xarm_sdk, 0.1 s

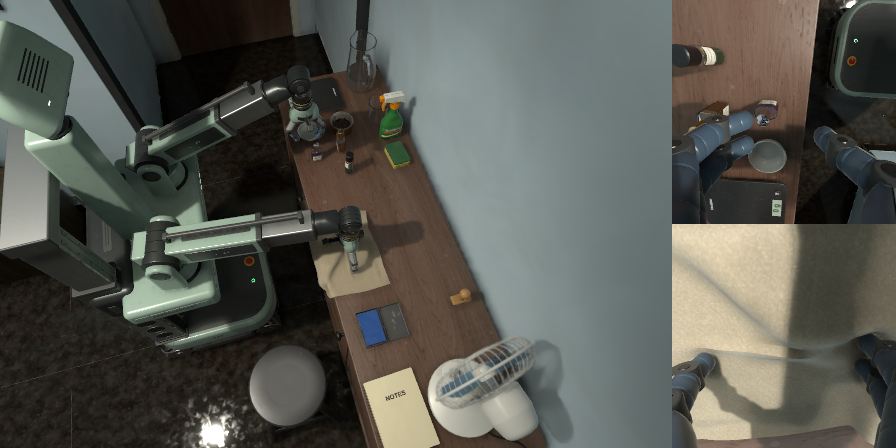R 583 -251 819, 1 3 -100, 0 100 3, 120, tips 0 -68 145, 12 69 146, -12 69 146. L 545 113 994, 2 0 -100, -100 0 -2, 51, tips 0 34 146, 12 -33 146, -12 -33 146. Camera 397 -777 2134, 12 43 -89, 96 -27 0
right.set_servo_cartesian([582.9, -251.0, 819.4, 178.5, 0.3, -179.7])
right.set_gripper_position(810)
right.move_thumb(0.0, -68.5, 145.4)
right.move_index(11.5, 68.8, 146.2)
right.move_middle(-11.5, 69.0, 146.4)
left.set_servo_cartesian([545.3, 113.4, 994.4, -178.6, -0.2, -89.9])
left.set_gripper_position(341)
left.move_thumb(0.0, 34.3, 145.8)
left.move_index(11.5, -33.4, 146.5)
left.move_middle(-11.5, -33.4, 146.3)

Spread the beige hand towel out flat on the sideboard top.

right.set_servo_cartesian([559.4, -252.2, 814.8, 179.7, -0.3, -179.5])
right.set_gripper_position(705)
right.move_thumb(0.0, -68.1, 145.9)
right.move_index(11.5, 63.2, 148.1)
right.move_middle(-11.5, 63.4, 148.2)
left.set_servo_cartesian([545.6, 113.4, 994.3, -178.6, -0.2, -89.9])
left.set_gripper_position(342)
left.move_middle(-11.5, -33.6, 146.5)
